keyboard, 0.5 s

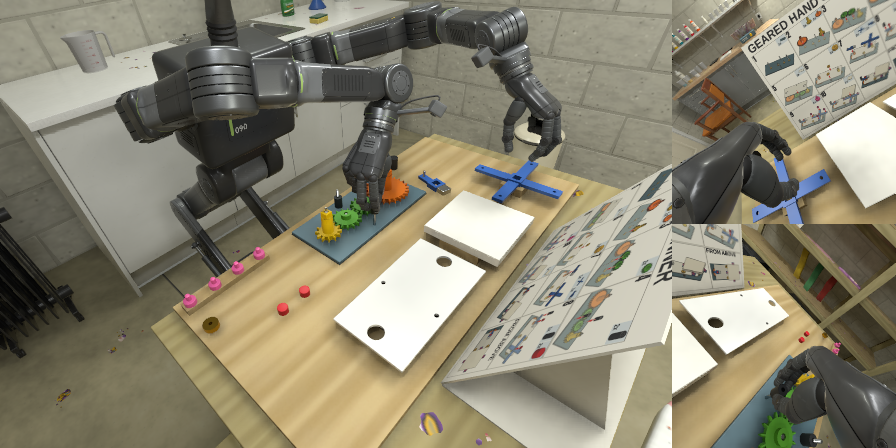R 44 440 590, 1 100 0, -48 0 -88, 8, tips 16 35 124, 24 58 126, 6 58 125, -10 43 56, -22 42 51. L 342 379 652, -8 99 -8, -72 0 69, 35, tips 16 -22 124, 24 -71 126, 6 -72 126, -10 -40 66, -21 -39 59. Base. Camera 519, -5 64 77, 100 8 0

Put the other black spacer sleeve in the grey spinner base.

R> f3 x8
